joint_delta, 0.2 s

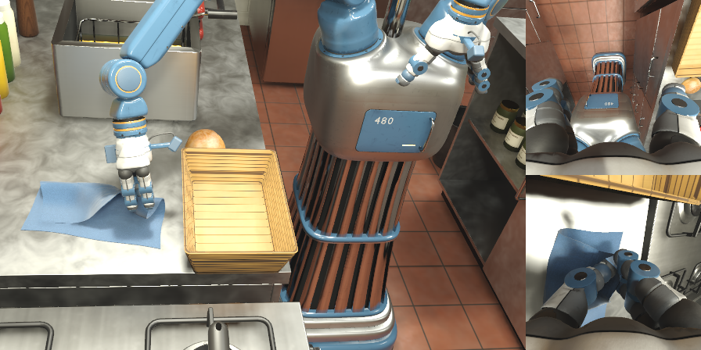R joints 55 53 3 59 18 45 -67, 479 -612 79, 44 15 -88, 90 -5 44, 0, tips 0 -8 116, 15 9 120, -16 10 120. L joints -49 39 -18 84 -6 69 126, 441 -78 338, 0 0 -100, 0 -100 0, 115, tips 0 72 116, 15 -71 117, -15 -71 117. Torso joints 319. Camera 1312 -578 825, -76 17 -63, 12 98 12

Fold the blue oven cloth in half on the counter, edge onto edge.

R490502495517501465511500t500504497i500497499m500497499
